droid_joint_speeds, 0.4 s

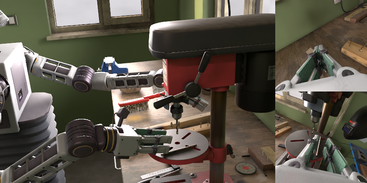R joints 4 54 34 96 -94 60 -31, 617 -618 269, 92 26 -31, 27 -96 0, 24. L joints 64 -6 -33 37 25 -41 3, 916 -24 82, 76 -32 -56, -38 -92 1, 0. Torso joints 330. Camera 484 -1432 752, 9 92 -37, 99 -12 -6

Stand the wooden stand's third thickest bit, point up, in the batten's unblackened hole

[0.00, 0.00, 0.00, 0.00, 0.00, 0.00, 0.00, 0.78, -0.02, -0.01, 0.00, -0.03, 0.00, 0.04, -0.01, 1.00, 0.000]
